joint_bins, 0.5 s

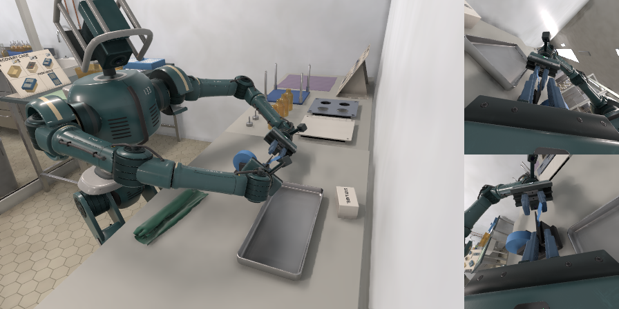R joints 84 -7 -107 35 -6 72 -63, 491 184 951, -44 84 -33, 80 20 -57, 13. L joints 61 73 -85 92 13 53 -81, 491 244 976, 37 -93 6, -73 -24 64, 24. Torso joints 353. Base. Camera 933 -485 1440, -57 67 -48, 77 63 -5

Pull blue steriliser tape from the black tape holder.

127 126 128 126 128 128 128 31 128 128 128 128 128 128 128 55 128 128 128 128
